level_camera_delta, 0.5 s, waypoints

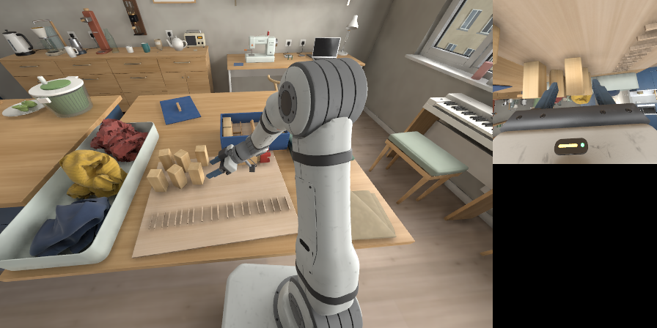R -142 529 488, -80 59 3, -4 0 -100, 67. Base. Head 3 46. Camera 1465, 0 72 70, 100 0 0

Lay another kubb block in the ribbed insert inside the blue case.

R455552504500500500500 B500500500 E500500
